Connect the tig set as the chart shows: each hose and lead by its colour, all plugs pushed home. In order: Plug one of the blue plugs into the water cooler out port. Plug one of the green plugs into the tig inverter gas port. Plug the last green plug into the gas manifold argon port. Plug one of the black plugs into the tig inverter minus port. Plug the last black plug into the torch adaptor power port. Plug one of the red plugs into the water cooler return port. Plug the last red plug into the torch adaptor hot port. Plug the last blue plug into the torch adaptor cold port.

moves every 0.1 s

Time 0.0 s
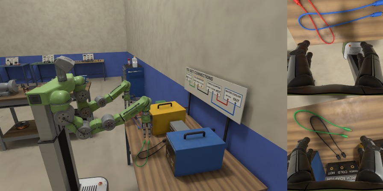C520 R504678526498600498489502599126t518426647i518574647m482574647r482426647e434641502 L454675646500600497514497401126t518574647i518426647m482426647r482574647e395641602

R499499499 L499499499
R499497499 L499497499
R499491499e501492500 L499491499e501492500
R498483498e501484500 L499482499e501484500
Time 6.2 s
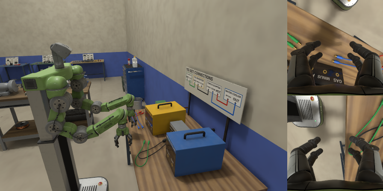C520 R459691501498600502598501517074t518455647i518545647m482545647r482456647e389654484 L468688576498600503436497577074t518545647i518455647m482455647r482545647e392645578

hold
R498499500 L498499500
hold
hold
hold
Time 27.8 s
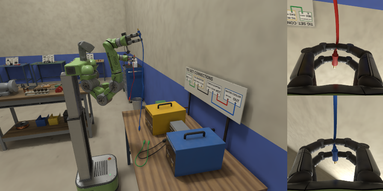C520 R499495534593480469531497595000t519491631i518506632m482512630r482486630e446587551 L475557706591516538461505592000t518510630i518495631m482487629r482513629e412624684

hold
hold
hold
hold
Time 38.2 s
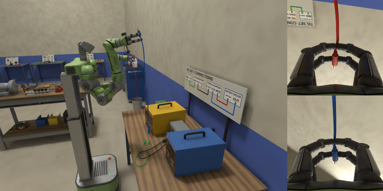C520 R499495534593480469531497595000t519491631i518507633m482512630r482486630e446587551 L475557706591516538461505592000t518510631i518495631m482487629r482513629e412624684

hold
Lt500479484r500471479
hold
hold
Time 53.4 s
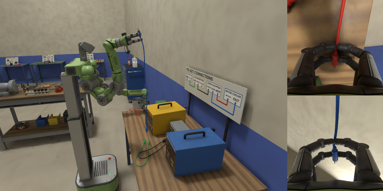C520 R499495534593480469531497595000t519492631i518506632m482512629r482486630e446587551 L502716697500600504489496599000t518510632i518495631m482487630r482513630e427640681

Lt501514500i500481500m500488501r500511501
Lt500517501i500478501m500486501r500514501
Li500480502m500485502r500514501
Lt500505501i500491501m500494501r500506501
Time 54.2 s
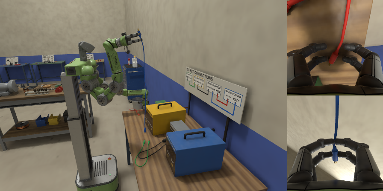C520 R499495534593480469531497595000t519492631i518506632m482512629r482486630e446587551 L502716697500600504489496599037t519526631i518473631m482473631r482527631e427640681

L498498500
L498496500
L498488500
L498478501
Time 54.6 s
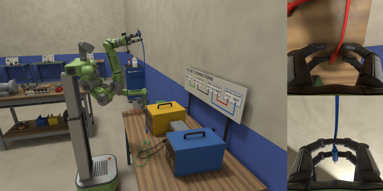C520 R499495534593480469531497595000t519492631i518506632m482512629r482486630e446587551 L501714697500600503489497599037t519526631i518473631m482474631r482526631e426641681

L496469501
L490464500
L482461498
L474461496499499501500
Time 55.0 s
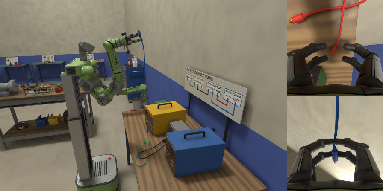C520 R499495534593480469531497595000t519492631i518506632m482512629r482486630e446587551 L498700696501600504489496599037t519526631i518473631m482474631r482526631e422640680

L466466495499496501500
L460473494499493501500
L454481494500488502500
L450485495500484502500e462506493
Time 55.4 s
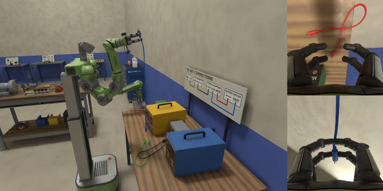C520 R499495534593480469531497595000t519492631i518506632m482512629r482486630e446587551 L482688694501600504479497598037t519526631i518473630m482474631r482526631e408641677

L447489494499481501500
L447491493499481501500
L451493494499482502500
L458494495499484502500
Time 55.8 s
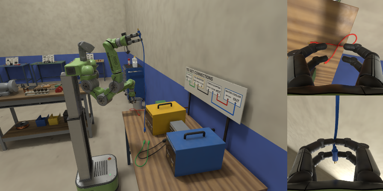C520 R499495534593480469531497595000t519492631i518506632m482512629r482486630e446587551 L462683691500600503454497589037t519526631i518473630m482474631r482526631e389643673

L470496497499488502500
L481498499499493502500
L491500500500496501500
L496500500
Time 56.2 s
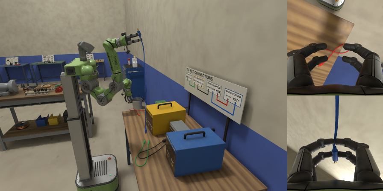C520 R499495534593480469531497595000t519492631i518506632m482512629r482486630e446587551 L454682690499600503443497582037t519526631i518473630m482474631r482526631e381642671

hold
hold
hold
hold
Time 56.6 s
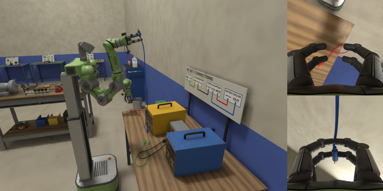C520 R499495534593480469531497595000t519492631i518506632m482512629r482486630e446587551 L453682690499600503443497582037t519526631i518473630m482474631r482526631e381642671

hold
hold
hold
hold
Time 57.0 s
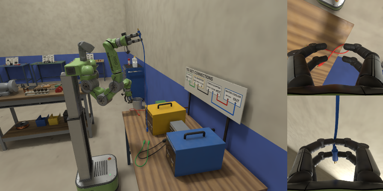C520 R499495534593480469531497595000t519492631i518506632m482512629r482486630e446587551 L453682690499600503443497582037t519526631i518473630m482474631r482526631e381642671

hold
hold
hold
hold
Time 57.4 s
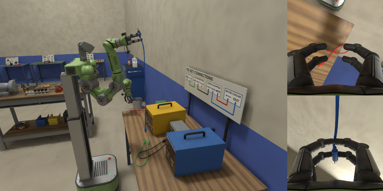C520 R499495534593480469531497595000t519492631i518506632m482512629r482486630e446587551 L453682690499600503443497582037t519526631i518473630m482474631r482526631e381642671

hold
hold
hold
hold
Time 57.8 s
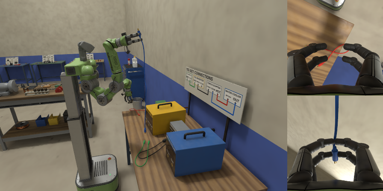C520 R499495534593480469531497595000t519492631i518506632m482512629r482486630e446587551 L453682690499600503443497582037t519526631i518473630m482474631r482526631e381642671

hold
hold
hold
hold
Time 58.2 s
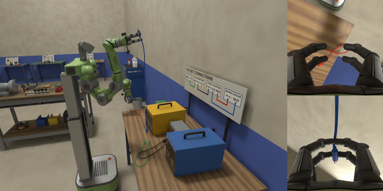C520 R499495534593480469531497595000t519492631i518506632m482512629r482486630e446587551 L453682690499600503443497582037t519526631i518473630m482474631r482526631e381642671

hold
hold
hold
hold
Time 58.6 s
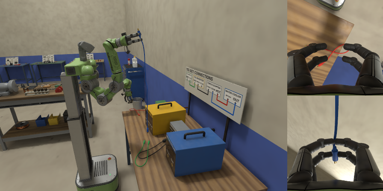C520 R499495534593480469531497595000t519492631i518506632m482512629r482486630e446587551 L453682690499600503443497582037t519526631i518473630m482474631r482526631e381642671

hold
hold
hold
hold
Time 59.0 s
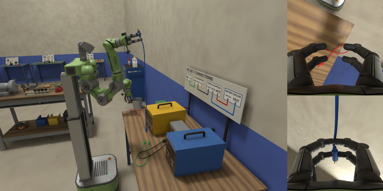C520 R499495534593480469531497595000t519491631i518506632m482512629r482486630e446587551 L453682690499600503443497582037t519526631i518473630m482474631r482526631e381642671

hold
hold
hold
hold
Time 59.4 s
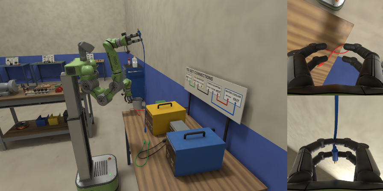C520 R499495534593480469531497595000t519491631i518506632m482512629r482486630e446587551 L453682690499600503443497582037t519526631i518473630m482474631r482526631e381642671

hold
hold
hold
hold
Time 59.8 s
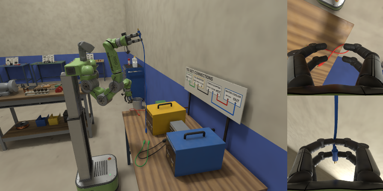C520 R499495534593480469531497595000t519491631i518505632m482512629r482486630e446587551 L453682690499600503443497582037t519526631i518473630m482474631r482526631e381642671

hold
hold
hold
hold
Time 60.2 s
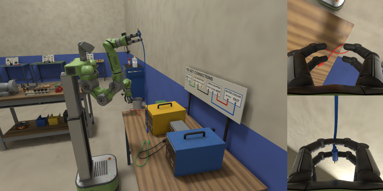C520 R499495534593480469531497595000t519491631i518505632m482512629r482486630e446587551 L453682690499600503443497582037t519526631i518473630m482474631r482526631e381642671

hold
hold
hold
hold
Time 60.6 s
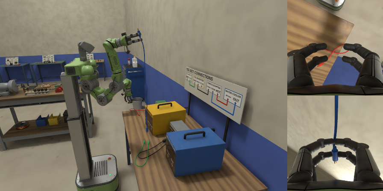C520 R499495534593480469531497595000t519491631i518505632m482512629r482486630e446587551 L453682690499600503443497582037t519526631i518473630m482474631r482526631e381642671

Rt499521483
hold
hold
hold
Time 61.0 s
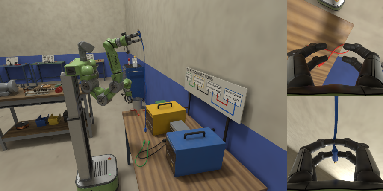C520 R499495534593480469531497595000t518491631i518505632m482512629r482486630e446587551 L453682690499600503443497582037t519526631i518473630m482474631r482526631e381642671

hold
hold
hold
hold
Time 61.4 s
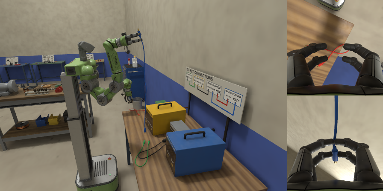C520 R499495534593480469531497595000t518491631i518505632m482512629r482486630e446587551 L453682690499600503443497582037t519526631i518473630m482474631r482526631e381642671

hold
hold
hold
hold
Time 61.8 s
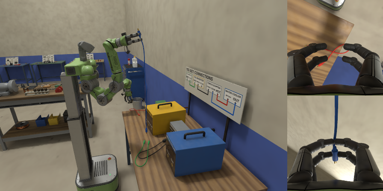C520 R499495534593480469531497595000t518491631i518505632m482512629r482486630e446587551 L453682690499600503443497582037t519526631i518473630m482474631r482526631e381642671

hold
hold
Ri500469472
hold
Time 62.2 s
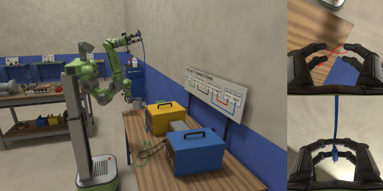C520 R499495534593480469531497595000t518491631i518505632m482512629r482486630e446587551 L453682690499600503443497582037t519526631i518473630m482474631r482526631e381642671

hold
hold
hold
hold
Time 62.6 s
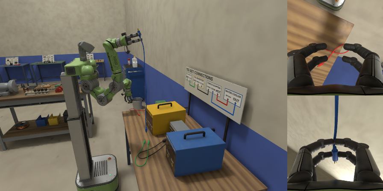C520 R499495534593480469531497595000t518491631i518505632m482512629r482486630e446587551 L453682690499600503443497582037t519526631i518473630m482474631r482526631e381642671

hold
hold
hold
hold
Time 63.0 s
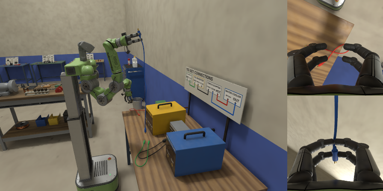C520 R499495534593480469531497595000t518491632i518505632m482512629r482486630e446587551 L453682690499600503443497582037t519526631i518473630m482474631r482526631e381642671

hold
hold
hold
hold
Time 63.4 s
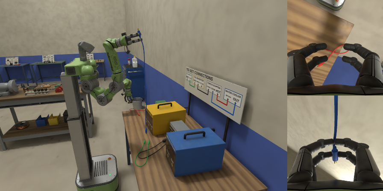C520 R499495534593480469531497595000t518491632i518505632m482512629r482486630e446587551 L453682690499600503443497582037t519526631i518473630m482474631r482526631e381642671

hold
hold
hold
hold
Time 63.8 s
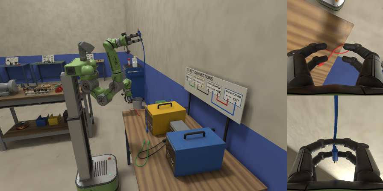C520 R499495534593480469531497595000t518491632i518505631m482512629r482486630e446587551 L453682690499600503443497582037t519526631i518473630m482474631r482526631e381642671

hold
hold
hold
hold
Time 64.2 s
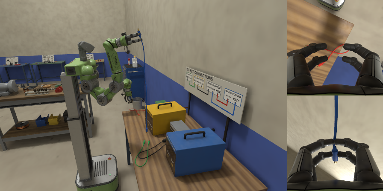C520 R499495534593480469531497595000t518491632i518505631m482512629r482486630e446587551 L453682690499600503443497582037t519526631i518473630m482474631r482526631e381642671

hold
hold
hold
hold
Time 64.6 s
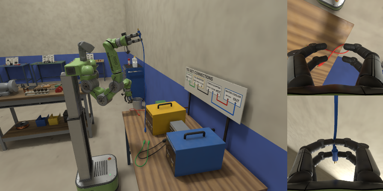C520 R499495534593480469531497595000t518491632i518505631m482512629r482486630e446587551 L453682690499600503443497582037t519526631i518473630m482474631r482526631e381642671

hold
hold
hold
hold
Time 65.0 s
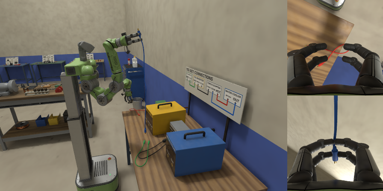C520 R499495534593480469531497595000t518491632i518505631m482512629r482486630e446587551 L453682690499600503443497582037t519526631i518473630m482474631r482526631e381642671

hold
hold
hold
hold
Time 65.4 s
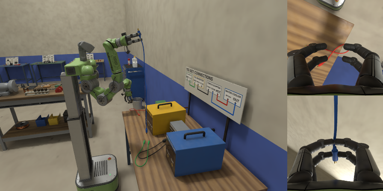C520 R499495534593480469531497595000t518491632i518505631m482512629r482486630e446587551 L453682690499600503443497582037t519526631i518473630m482474631r482526631e381642671

hold
hold
hold
hold
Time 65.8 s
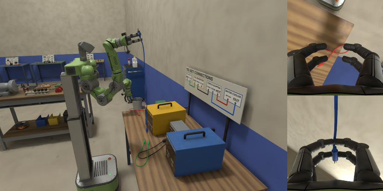C520 R499495534593480469531497595000t518491632i518505631m482512629r482486630e446587551 L453682690499600503443497582037t519526631i518473630m482474631r482526631e381642671

hold
hold
hold
hold
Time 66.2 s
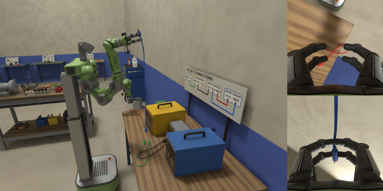C520 R499495534593480469531497595000t518491632i518505631m482512629r482486630e446587551 L453682690499600503443497582037t519526631i518473630m482474631r482526631e381642671

hold
hold
hold
hold
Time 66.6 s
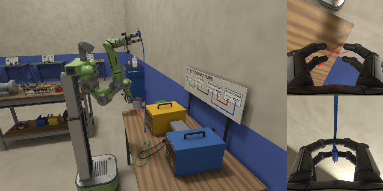C520 R499495534593480469531497595000t518491632i518505631m482512629r482486630e446587551 L453682690499600503443497582037t519526631i518473630m482474631r482526631e381642671

hold
hold
hold
hold
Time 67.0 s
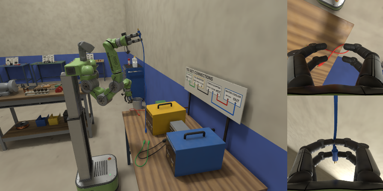C520 R499495534593480469531497595000t518491632i518505631m482512629r482486630e446587551 L453682690499600503443497582037t519526631i518473630m482474631r482526631e381642671

hold
B500499500
B500497500
B500496500
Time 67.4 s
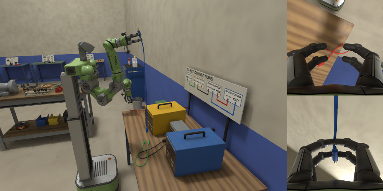C520 R499495534593480469531497595000t518491632i518505631m482512629r482486630e446587551 L453682689499600503443497582037t519526631i518473630m482474631r482526631e381642670

B501495500
B501494500
B501493500
B500492500
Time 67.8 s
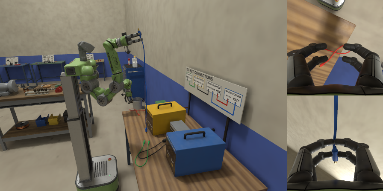C520 R500495531593480469531497595000t518491632i518505631m482512629r482486630e447587548 L454682687499600503443497582037t519526631i518473630m482474631r482526631e382642668

B500492500
B501491500
R497499500 B501490500
B501490500
